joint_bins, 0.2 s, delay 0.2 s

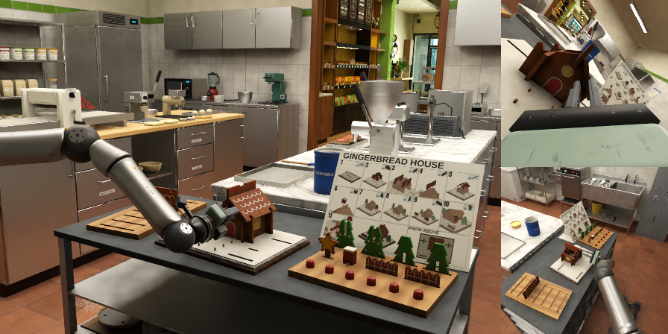R joints 44 80 -37 64 -37 -88 0, 554 -582 117, 100 -4 2, -4 -63 77, 15. Torso joints 580. Base. Camera -553 -1304 525, 84 50 -20, 51 -86 1

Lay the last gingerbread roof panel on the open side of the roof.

94 110 113 173 122 147 110 53 128 128 128 128
